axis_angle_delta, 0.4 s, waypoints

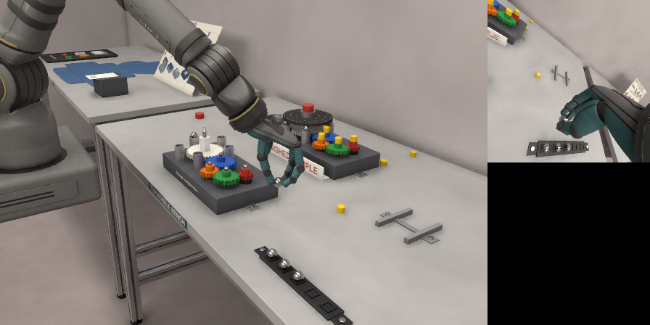R 419 -360 134, 0 -1 -100, 86 -51 1, 11, tips 12 26 104, 18 49 106, 3 50 105. Base. Camera 15 -911 457, 47 79 -40, 86 -52 0

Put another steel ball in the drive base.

position: 2.5 10.6 1.0; rotation: 0.18 0.03 0.98 2.7; gripper: 0.0; thumb: 0.1 0.9 -0.2; index: -0.1 -0.8 -0.3; middle: 0.0 -0.1 0.0
base: 0.0 0.0 0.0
